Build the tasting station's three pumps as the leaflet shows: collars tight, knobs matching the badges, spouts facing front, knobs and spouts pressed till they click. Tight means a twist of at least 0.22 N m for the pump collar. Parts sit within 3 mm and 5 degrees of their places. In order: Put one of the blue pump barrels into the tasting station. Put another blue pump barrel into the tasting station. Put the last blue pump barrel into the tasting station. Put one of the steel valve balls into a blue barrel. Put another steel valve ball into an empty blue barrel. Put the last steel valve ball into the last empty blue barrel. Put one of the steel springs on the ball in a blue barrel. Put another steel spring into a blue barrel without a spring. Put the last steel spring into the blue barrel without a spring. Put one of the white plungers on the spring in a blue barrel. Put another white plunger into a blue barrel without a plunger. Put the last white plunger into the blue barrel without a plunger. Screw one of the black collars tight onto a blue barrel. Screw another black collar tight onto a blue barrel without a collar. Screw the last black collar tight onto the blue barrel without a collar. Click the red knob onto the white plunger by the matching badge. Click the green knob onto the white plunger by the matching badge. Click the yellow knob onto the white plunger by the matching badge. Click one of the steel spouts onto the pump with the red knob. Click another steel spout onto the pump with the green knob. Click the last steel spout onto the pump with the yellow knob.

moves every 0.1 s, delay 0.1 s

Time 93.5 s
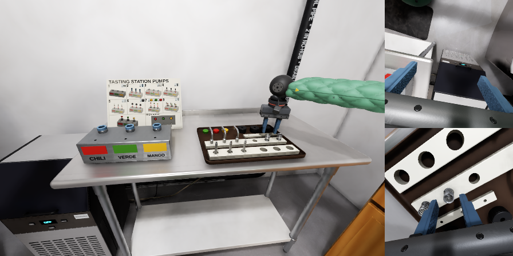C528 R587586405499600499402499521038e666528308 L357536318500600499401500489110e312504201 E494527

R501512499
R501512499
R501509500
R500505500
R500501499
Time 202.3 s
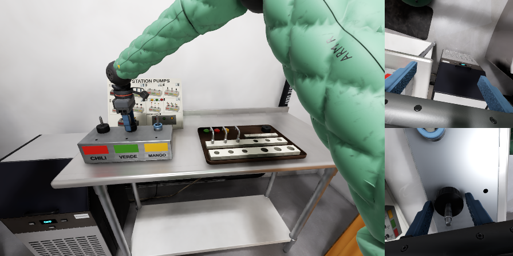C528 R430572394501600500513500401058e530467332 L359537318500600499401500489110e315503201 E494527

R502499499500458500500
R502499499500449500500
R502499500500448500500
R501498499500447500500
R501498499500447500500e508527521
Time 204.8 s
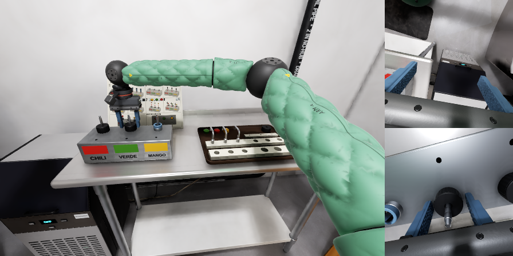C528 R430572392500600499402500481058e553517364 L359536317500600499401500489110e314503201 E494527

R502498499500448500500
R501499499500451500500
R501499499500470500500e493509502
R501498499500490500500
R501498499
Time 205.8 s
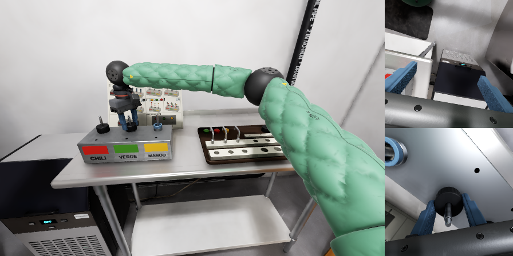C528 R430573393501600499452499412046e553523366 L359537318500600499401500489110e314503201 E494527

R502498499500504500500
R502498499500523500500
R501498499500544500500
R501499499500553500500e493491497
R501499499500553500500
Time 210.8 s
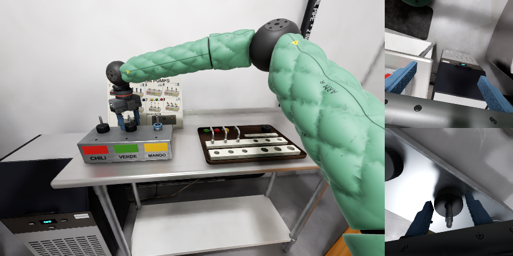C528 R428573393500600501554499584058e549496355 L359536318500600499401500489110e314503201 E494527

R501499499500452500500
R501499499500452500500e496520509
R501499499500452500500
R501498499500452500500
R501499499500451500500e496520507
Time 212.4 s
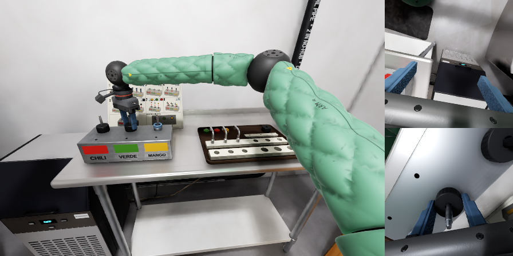C528 R429573392499600500418500557046e552511362 L359536318500600499401500489110e314503201 E494527

R502498500500545500500
R501498499500548500500
R502498499501549500500e489487494
R502498499500549499500
R502498499500549499500
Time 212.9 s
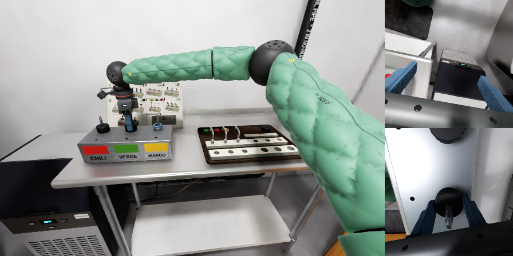C528 R428573392499600500488499599046e551503359 L359536318500600499401500489110e314503201 E494527

R501498499500548500500e488486493
R502498499500548500500
R502498499500548500500
R502498499500547499500
R502498499500548499500e484485491
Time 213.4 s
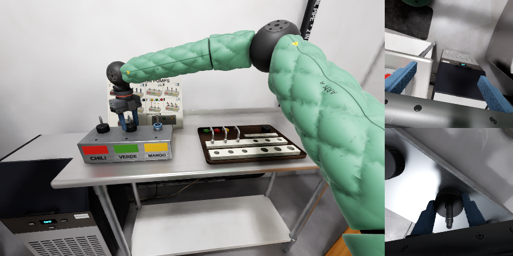C528 R428573393499600501572500569046e548493354 L359537318500600499401500489110e314503201 E494527

R501498499500549500500
R501498499501549500500
R502498499501548500500
R502498499500548499500e481485487
R502498499500548499500
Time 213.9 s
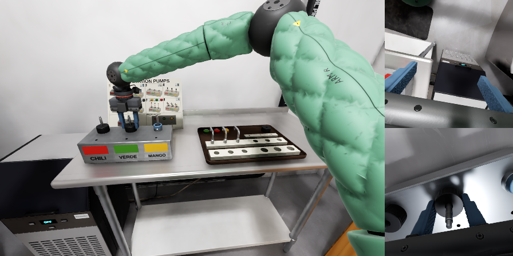C528 R428573394500600501600500492046e544485349 L359537318500600499401500489110e314503201 E494527

R501498499500548499500
R501498499500542499500
R501498499500531500500
R501498499500520500505
hold
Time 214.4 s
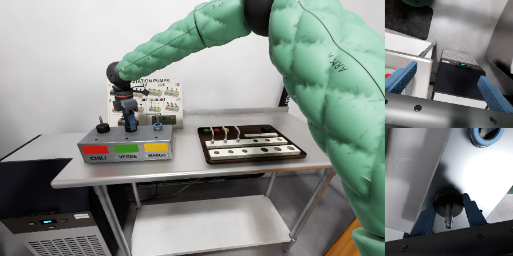C528 R429573394501600500565499424047e538475341 L359536318500600499401500489110e314503201 E494527

hold
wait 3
R501498499500501500514
R501498499500501500511
hold
hold
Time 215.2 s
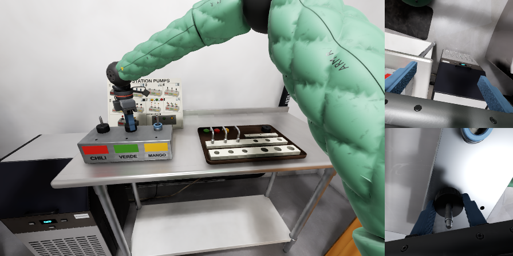C528 R429573394501600500559499419048e537475340 L359536318500600499401500489110e314503201 E494527

hold
hold
R502498499501495500500
R501498499501484500500
R501492499500483501500
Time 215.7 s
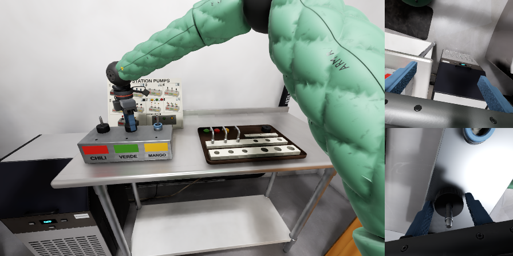C528 R429573394502600500564499423058e537475340 L359536318500600499401500489110e315503201 E494527

R502480499499491500500e498502501
R502468499
R501460498
R504466498
R508476500500499501500
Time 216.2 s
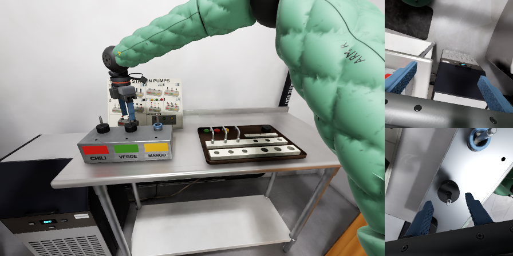C528 R429559394502600500573499431058e540472339 L359537318500600499401500489110e314503201 E494527

R514486503500497501500
R520492505500495500500
R527495506500493500500
R534497507500492500500
R540499508500491500500
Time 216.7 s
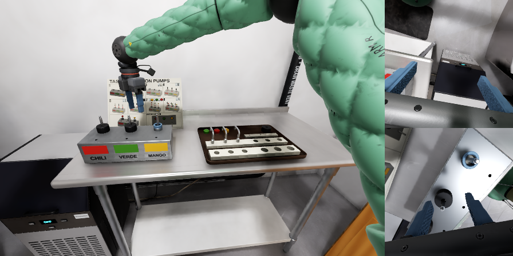C528 R439554397501600500579499438058e549470338 L359537318500600499401500489110e315503201 E494527

R546501510500489500500
R550503512500488500500e534509506
R552505512500487500500
R553506512500486500500
R553508512500485500500
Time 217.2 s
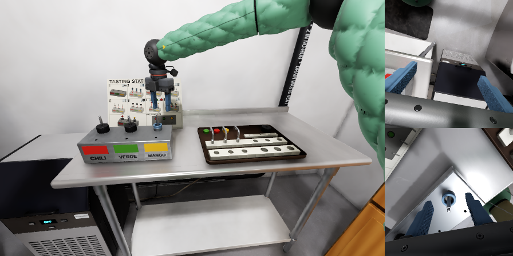C528 R465556403500600500591500457058e571473340 L359536318500600499401500489110e314503201 E494527

R554508513500484499500
R552507513500483499500e533515503
R551507512500483500500e534516501
R551508511500483500500e534519501
R552509511500482500500e534521501
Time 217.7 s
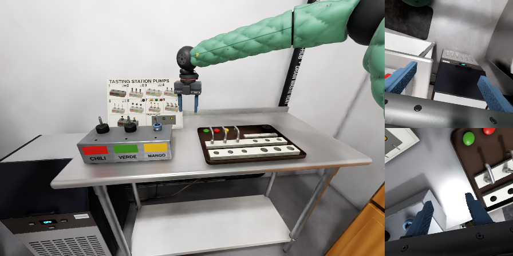C528 R493561411501600500599500488058e594480340 L358537318500600499401500489110e314503201 E494527

R551509512500482500500e533521500
R552510512500481500500e532522499
R551510511501481500500e530521498
R551510512501481500500e529521497
R551510512500482500500
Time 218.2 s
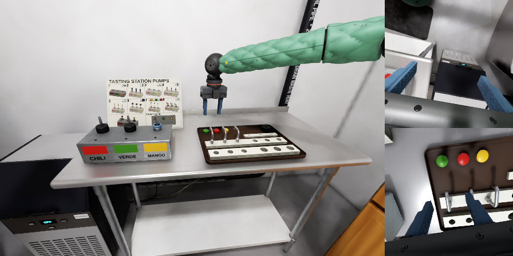C528 R520567418500600501597500524058e616491336 L358537318500600499401500489110e313504201 E494527

R552511512500482499500
R552511513500481499500
R551511513500482500500e522520495
R552512512500483500500e521519494
R552512512500483500500e520519494
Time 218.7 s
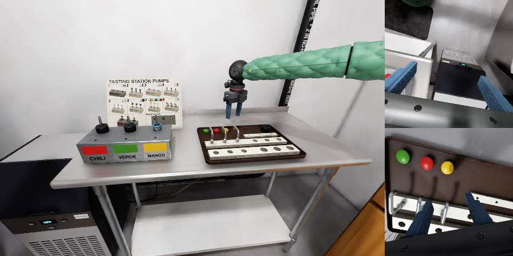C528 R548574425500600501582500557058e633502332 L358536318500600499401500489110e313504201 E494527

R551512513500484500500e517519495
R551512513501485500500e516518495
R551513512501485500500e516519495
R548513510500486500500e513517496
R544513509500488499500
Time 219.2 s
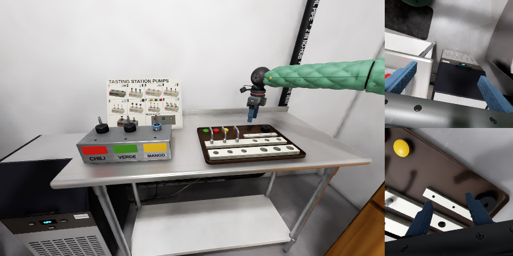C528 R578582433499600501560500580058e646513325 L358536318500600499401500489110e312504201 E494527

R538511509500489499500
R533509507500490500500
R527508505500491500500
R522507504501492500500
R516505504501494500500
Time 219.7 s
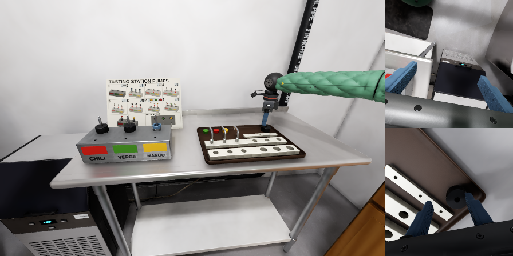C528 R594588436499600500545500589058e651519323 L357536318500600499401500489110e312504201 E494527

R511504502500496500500e496502505
R506503500500497500500
hold
hold
R500498499
hold
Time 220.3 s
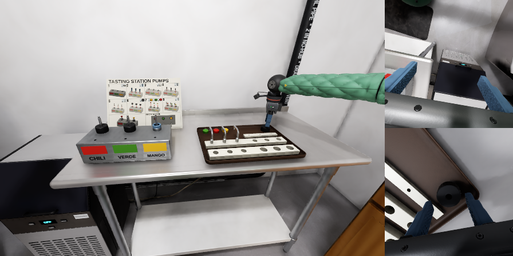C528 R598590437499600501539499592058e652520323 L357536318500600499401500489110e312504201 E494527

hold
hold
R499499499
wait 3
R501504499500504500500
R501509500500507500500
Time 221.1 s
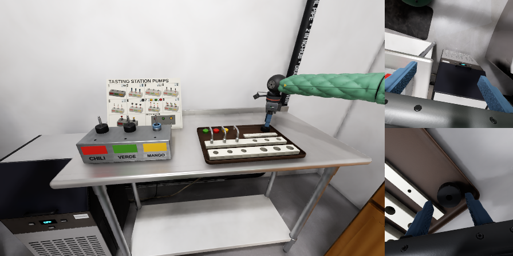C528 R598590437499600501539499592058e652520323 L357536318500600499401500489110e312504201 E494527

R501512500500506500500
R500512499
R500509499
R501505499
hold
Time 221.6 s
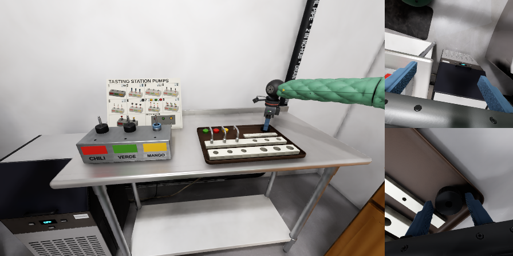C528 R597596438499600501546500589058e652522324 L357536318500600499401500489110e312504201 E494527

hold
hold
R500499499500500500460
R500499499500500500460
R501498499500500500460
R501498499500500500490
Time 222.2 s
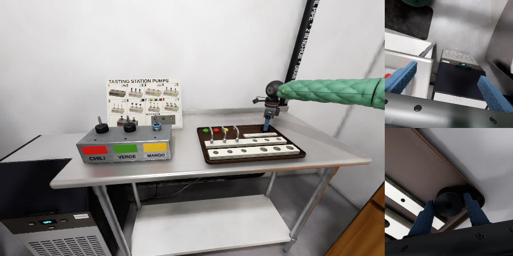C528 R597597438499600501546500589047e652523324 L357536318500600499401500489110e312504201 E494527

R499494499500498500490
R497487498500496500490
R493482497500493500500
R487483495500489500500
R480485493500486500500e491493507
